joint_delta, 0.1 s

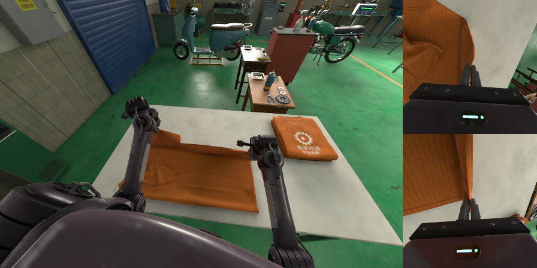R joints 16 -3 -16 88 -2 -80 -86, 596 -81 84, 39 10 -92, 89 22 40, 4. L joints 11 12 15 110 31 -107 59, 494 411 183, 30 7 -95, 92 22 31, 3. Torso joints 789. Base. Head 20 49. Camera 129 28 697, 62 23 -75, 34 -94 0

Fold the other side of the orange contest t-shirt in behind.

R527490501464516509485496 L529501498466497510499497 B486497500
